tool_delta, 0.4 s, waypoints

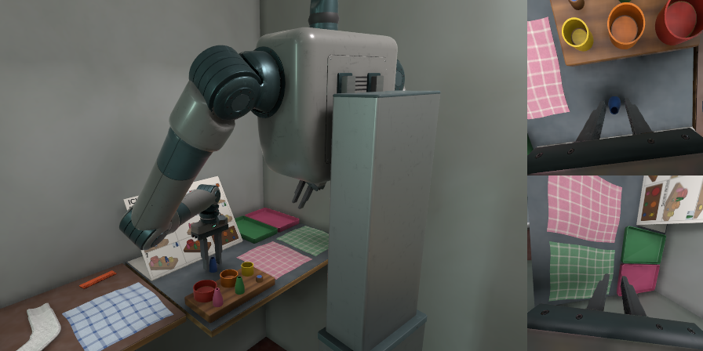R 135 490 1366, -31 90 31, -61 -44 66, 28. L -196 628 1123, 0 100 0, -71 0 -71, 44. Base. Camera 658, 0 26 97, 100 2 0

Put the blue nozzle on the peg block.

R500500500500499499500 L500500512500500501500 B500500500
